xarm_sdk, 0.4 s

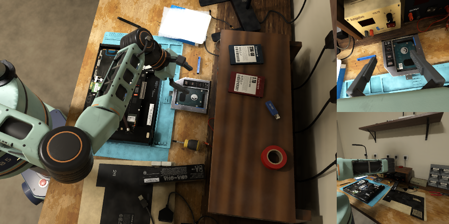R 302 612 72, 47 45 -76, 69 -73 -1, 80. Camera 674 283 962, -33 21 -92, 61 79 -4
arm.set_servo_cartesian([301.7, 611.6, 71.8, -179.6, -40.2, 43.0])
arm.set_gripper_position(850)

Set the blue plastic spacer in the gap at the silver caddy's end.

arm.set_servo_cartesian([251.2, 688.8, 66.6, -179.9, -50.9, 44.7])
